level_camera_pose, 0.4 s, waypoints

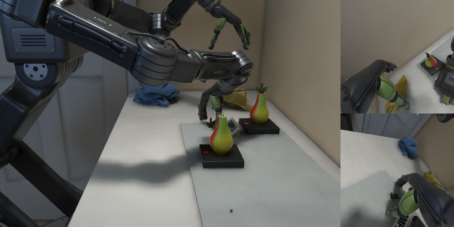R 128 351 950, 0 100 0, -43 0 90, 72, tips 15 4 124, 23 91 126, 6 93 125, -10 40 66, -21 39 59. L 197 132 1080, 0 100 0, -100 0 4, 96, tips 15 12 123, 21 -106 124, 4 -106 125, -13 -107 122, -28 -104 102. Base. Camera 382, 0 32 95, 100 1 0
R532588488500600500457500590072t500500500i500500500m500500500r500500500l500500500 L549533520500600500400500504096t500500500i500500500m500500500r500500500l500500500 B500500500

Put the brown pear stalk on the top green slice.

R532589488500600500457500590036t500518500i500481500m500480500
